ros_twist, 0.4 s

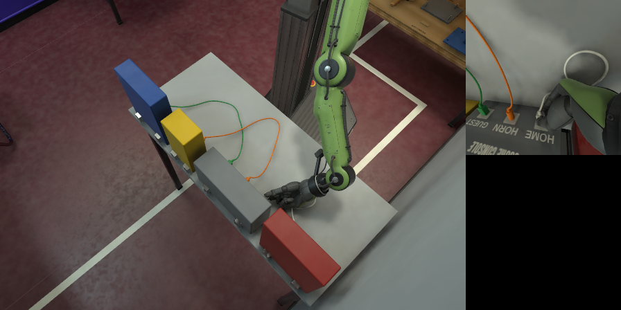R 165 -721 47, -75 -66 -6, 8 0 -100, 0, tips 15 36 124, 16 59 125, 7 45 63, -10 43 56. Camera 293 -1042 1029, -27 34 -90, 82 57 -3

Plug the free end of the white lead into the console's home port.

twist: {linear: {x: -0.001, y: -0.009, z: 0.000}, angular: {x: 0.02, y: -0.01, z: 0.02}}
gripper: {position: 0.000}
thumb: {thumb_x: 0.000, thumb_y: 0.000, thumb_z: 0.000}
index: {index_x: 0.000, index_y: 0.000, index_z: 0.000}
middle: {middle_x: 0.000, middle_y: 0.000, middle_z: 0.000}
ring: {ring_x: 0.000, ring_y: 0.000, ring_z: 0.000}
